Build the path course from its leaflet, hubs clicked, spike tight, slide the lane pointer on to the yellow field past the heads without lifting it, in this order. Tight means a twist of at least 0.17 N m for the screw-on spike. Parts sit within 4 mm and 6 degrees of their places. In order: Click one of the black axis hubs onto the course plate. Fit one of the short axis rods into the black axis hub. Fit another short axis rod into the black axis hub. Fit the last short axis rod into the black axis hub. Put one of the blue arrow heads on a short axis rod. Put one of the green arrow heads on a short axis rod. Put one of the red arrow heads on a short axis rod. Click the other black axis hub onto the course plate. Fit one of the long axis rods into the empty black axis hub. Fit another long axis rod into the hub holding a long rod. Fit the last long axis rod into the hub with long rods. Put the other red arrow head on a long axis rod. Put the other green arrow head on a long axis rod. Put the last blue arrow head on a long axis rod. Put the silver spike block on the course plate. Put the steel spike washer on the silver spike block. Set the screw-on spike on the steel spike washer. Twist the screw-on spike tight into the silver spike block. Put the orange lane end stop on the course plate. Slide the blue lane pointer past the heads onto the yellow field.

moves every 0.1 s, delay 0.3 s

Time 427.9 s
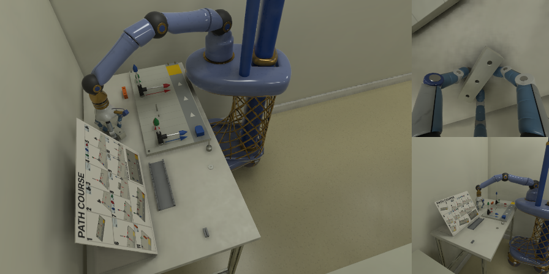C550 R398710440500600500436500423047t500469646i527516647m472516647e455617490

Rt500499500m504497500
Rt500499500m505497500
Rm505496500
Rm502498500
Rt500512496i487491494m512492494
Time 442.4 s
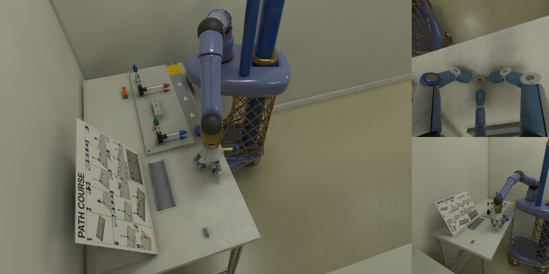C550 R505714391500600500451500413034t500474633i522513633m478512632e507611461

R500505500
R500499500
hold
hold
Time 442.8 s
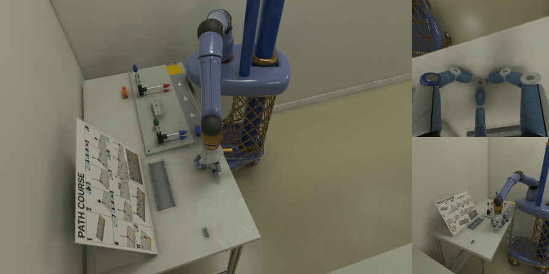C550 R505716391500600500451500413034t500475632i522512632m478512632e507611461

hold
hold
hold
Rt500503500i497498500m503499500
Rt500505500i496498500m504498500
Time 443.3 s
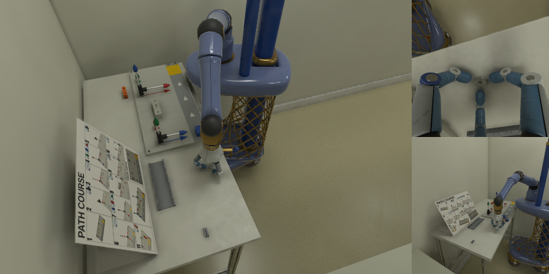C550 R505716391500600500451500413034t500475633i522513633m478512632e507611461

Ri496498500m504498500
Rt500504500i496498500m504498500
Rt500503500i496497500m504498500
Rt500503500i496497500m504498500
Rt500504500i496497500m504497500
Rt500504500i495498500m504497500
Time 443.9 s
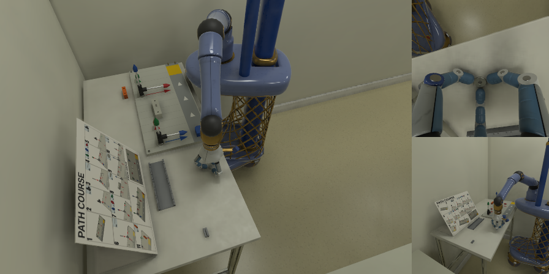C550 R505716391500600500451500413024t500480633i517510633m483510632e507611461

Rt500504500i495498500m504497500
Rt500501498i497499498m502499498
Rt500503497i495497496m505497496
hold
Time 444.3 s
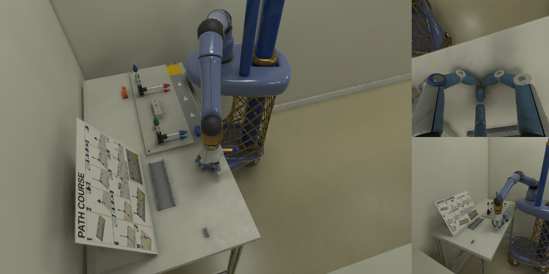C550 R505715391500600500451500413016t500483633i513507633m486508633e507611461

hold
Ri494497496m506497496
Rt500504497i493497495m507496495
Rt500505497i493496495
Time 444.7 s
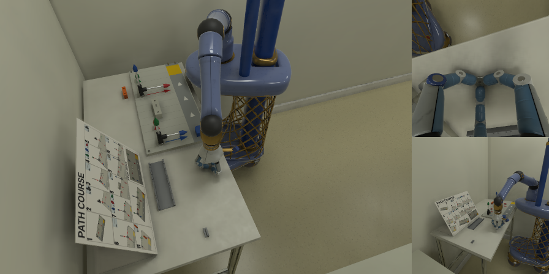C550 R505715391500600500451500413016t500483633i513507633m486508633e507611461

Ri492496494m508496494
hold
R500496501
R499488502
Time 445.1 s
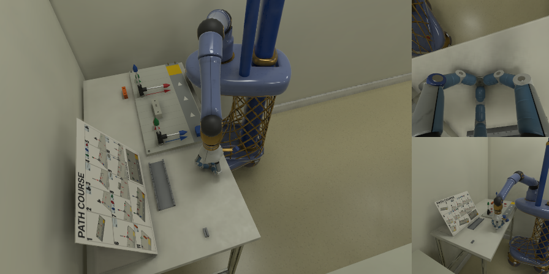C550 R505715391500600500451500413016t500483632i513507633m487508633e507611461

R495474507500502500500
R489462514500504500500
R480456524500506500500
R474456532501508500500
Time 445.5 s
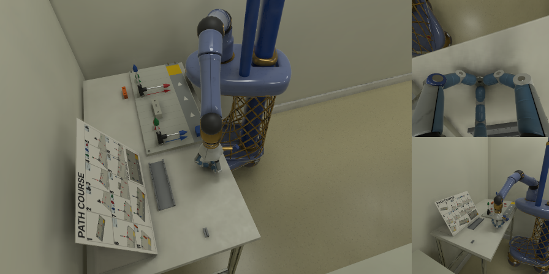C550 R505710392500600500450500414016t500483633i513507633m487508632e506607463

R469460539501510500500
R467466542501511500500
R464474545501513500500
R462481548501514500500
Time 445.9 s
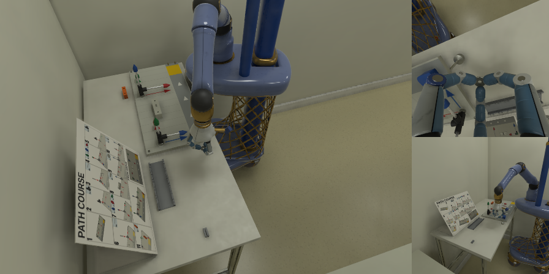C550 R495693405500600500441500419016t500483633i513507633m487508632e503588474

R461489550501515500500
R460494550501516500500
R460498550501516499500
R460500550501516500500
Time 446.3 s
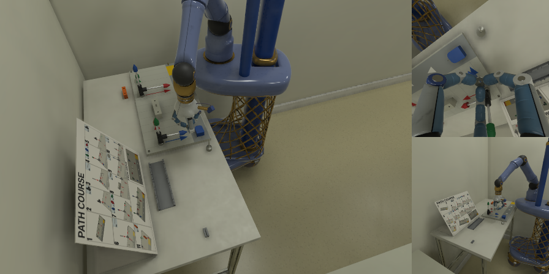C550 R480685424500600499426499432016t500483633i513507633m487508632e499575489

R460502550501516500500
R461505550501515500500
R461508549501514500500
R463511548501513500500
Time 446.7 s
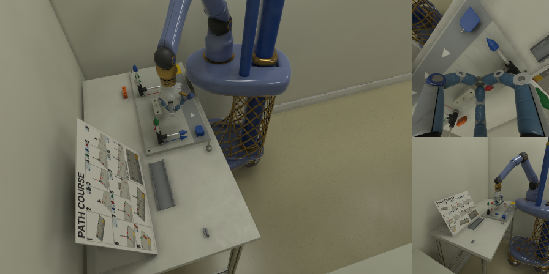C550 R464685445500600500413500451016t500483633i513507633m487508632e494570500

R466516543500511500500
R473520535500508500500
R484518521501505501500i491497494m507495495
R495513507
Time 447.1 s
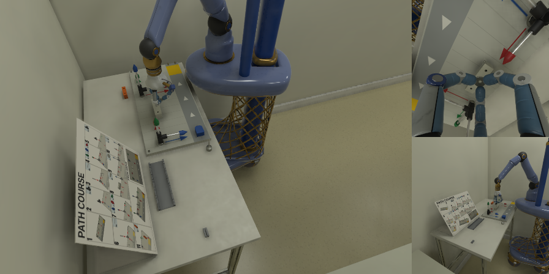C550 R448689465500600499405500468016t500483633i513507633m487508632e488569507

R500507500
R500503499500500500500
R500501500
hold
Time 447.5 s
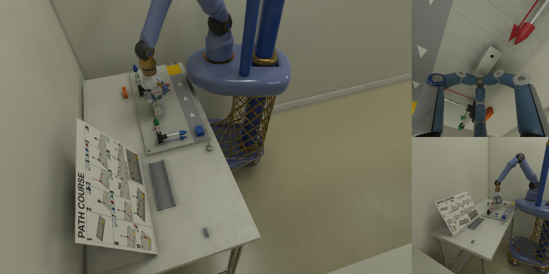C550 R445695471500600500404500473016t500483633i513507632m487508632e484571506

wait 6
R499501499
R498503498
R498504498499500501500
R499505498
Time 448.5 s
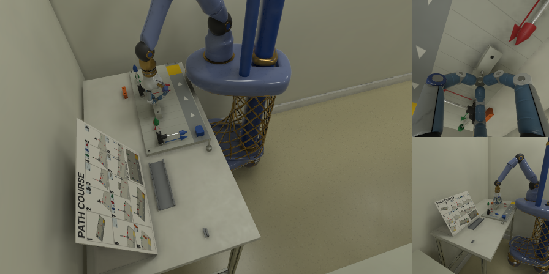C550 R444696471500600500404500473016t500483633i513507632m487508632e484571506

R499505499
R499505499
R499504500
R500504500
